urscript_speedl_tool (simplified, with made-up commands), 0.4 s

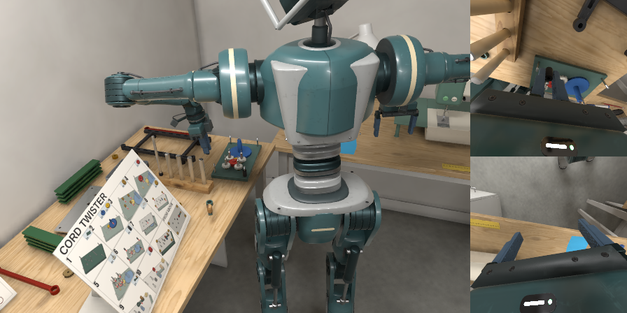R 508 720 1191, 0 100 0, -100 0 -3, 110. L -160 761 1220, 17 98 -3, 22 0 97, 14. Base. Camera 869, -4 55 83, 100 7 0

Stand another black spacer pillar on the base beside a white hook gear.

right: speedl(in_tool([0.000, 0.000, 0.000, 0.00, 0.00, 0.00]), a=5)
right: rq_move(0)
left: speedl(in_tool([-0.046, -0.041, 0.034, 0.00, 0.00, 0.00]), a=5)
left: rq_move(228)
set_base([0.000, 0.000, 0.000])
